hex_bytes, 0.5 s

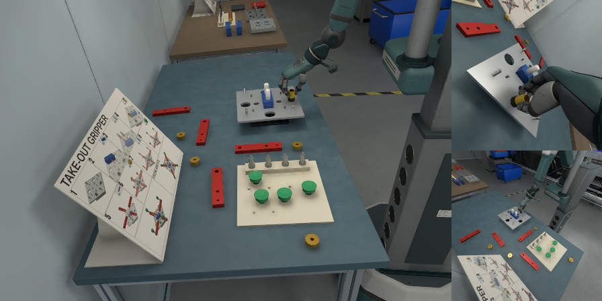R 181 550 1061, -5 97 23, -100 -5 -1, 12, tips 14 31 124, 25 58 125, 7 59 125. Base. Camera 642, -7 59 80, 99 11 0

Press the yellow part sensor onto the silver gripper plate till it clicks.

8047FE825800800800FFF7FC80C7F380581B8077F97EF7FB800800800
